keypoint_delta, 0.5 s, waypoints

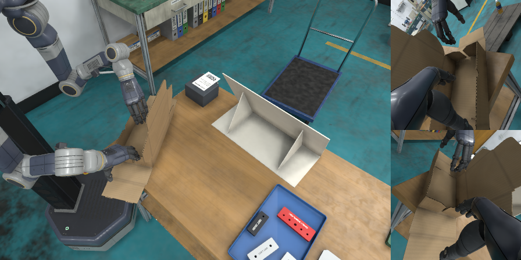R -260 759 431, 8 100 -1, 54 -3 84, 90, tips 15 -5 125, 21 99 125, 4 101 125, -13 99 121, -28 99 105. L -244 755 683, 11 99 2, -32 2 95, 96, tips 15 12 123, 21 -103 125, 4 -106 125, -13 -107 122, -28 -105 102. Base. Camera 1708, 0 79 61, 100 0 0

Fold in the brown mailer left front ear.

R515498562527498499494499495t500506499i500494499m500494500r500494500l500495502 L441498599461505471516497509t500499500i500498500r500500500l500500500 B500500500
